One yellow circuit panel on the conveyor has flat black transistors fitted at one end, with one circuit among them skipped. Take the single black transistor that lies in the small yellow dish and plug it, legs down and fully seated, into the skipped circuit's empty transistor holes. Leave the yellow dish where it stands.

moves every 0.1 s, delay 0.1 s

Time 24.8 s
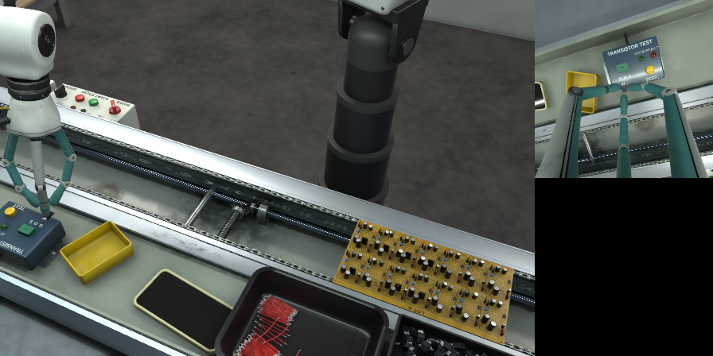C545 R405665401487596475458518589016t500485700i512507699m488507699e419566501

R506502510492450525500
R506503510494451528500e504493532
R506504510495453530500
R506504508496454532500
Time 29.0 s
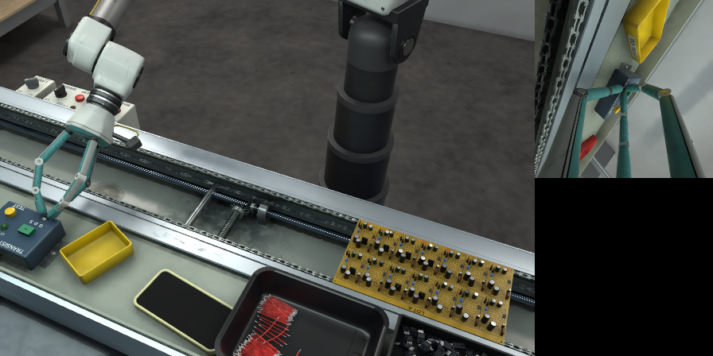C545 R405671401463550421479413455007t500492700i509505701m490506701e447599539

Rt500503498i493496496
Rt500504498m507496497
hold
hold
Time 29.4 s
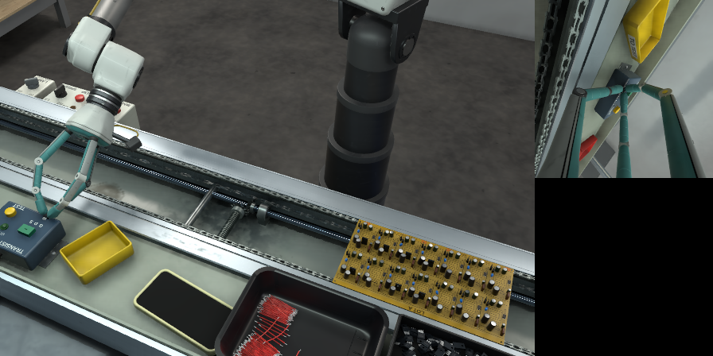C545 R405671401463550421479413455006t500492699i509505699m492505700e447599539

hold
hold
Rm507496497
hold
Ri493496497
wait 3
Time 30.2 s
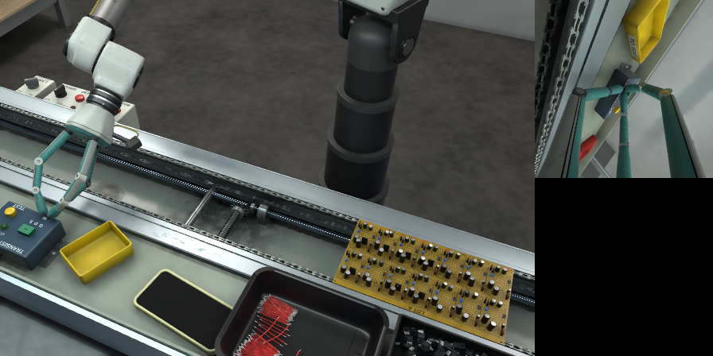C545 R405671401463550421479413455006t500492699i508505699m492505699e447599539

R502498501
R502497501
R502496501
hold
R501496500
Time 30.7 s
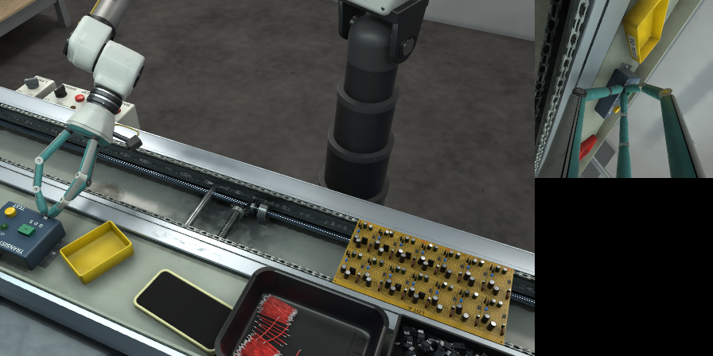C545 R405671402463550422479413455006t500492699i508505699m492505699e447599540

R501495500
R501495500
R502495500
R502495499
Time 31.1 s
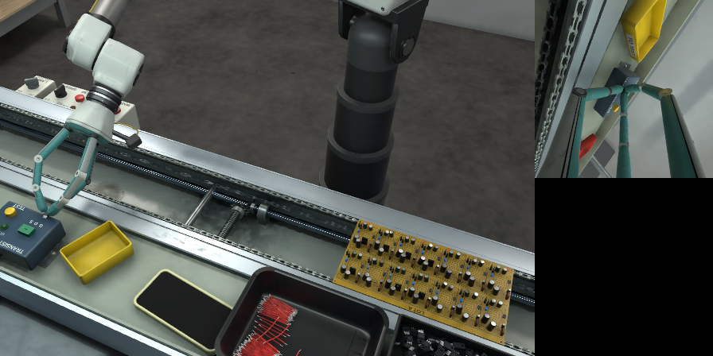C545 R405670402463550422479413455005t500492699i508505699m492505699e447599540

R502495499
R502494500
R501494500
R502494500
